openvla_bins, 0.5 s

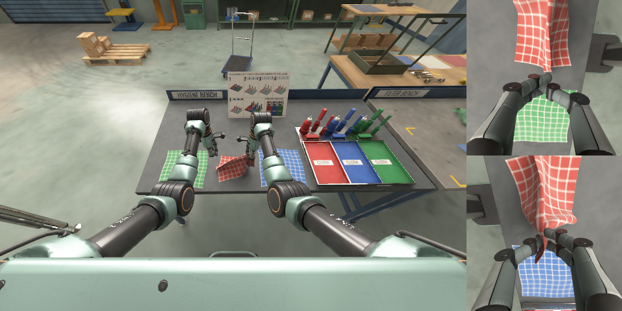R 84 3 800, -11 60 79, 0 -79 61, 0, tips 0 -8 144, 12 7 145, -12 7 145. L -97 -9 788, 16 60 78, 1 79 -61, 0, tips 0 -2 141, 12 4 143, -12 -7 143. Base. Head 0 54. Camera 772, 0 -59 -81

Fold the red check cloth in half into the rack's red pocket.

130 112 107 125 124 131 0 128 128 128 128 128 128 128 128 128 130 114 107 125 127 128 0 128 128 128 128 128 128 128 128 128 128 128 128 128 128
